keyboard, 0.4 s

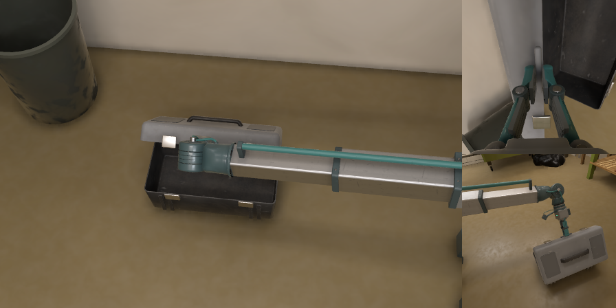R -139 1503 897, 8 79 60, -10 61 -79, 8. Camera 1808, -4 87 50, 100 5 0

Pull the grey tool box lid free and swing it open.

> d8 r27 w60 k17 j2 x8
